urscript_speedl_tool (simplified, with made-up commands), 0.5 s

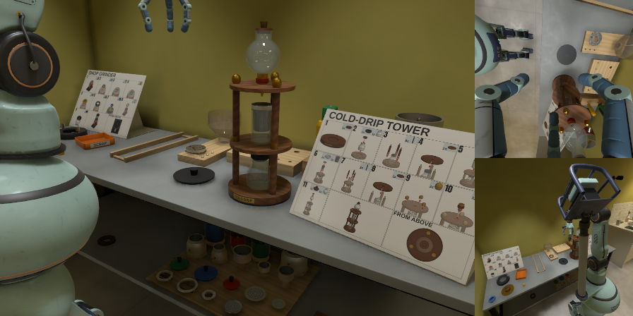R -188 -1 1056, 0 100 0, 84 0 54, 88, tips 0 -52 147, 45 26 147, -45 26 147. Base. Camera 473, 0 34 94, 100 0 0

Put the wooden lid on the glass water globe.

speedl(in_tool([0.007, -0.006, 0.005, 0.00, 0.00, 0.00]), a=5)
rq_move(95)
set_thumb([0.000, 0.000, 0.000])
set_index([0.000, 0.000, 0.000])
set_middle([0.000, 0.000, 0.000])
set_base([0.000, 0.000, 0.000])
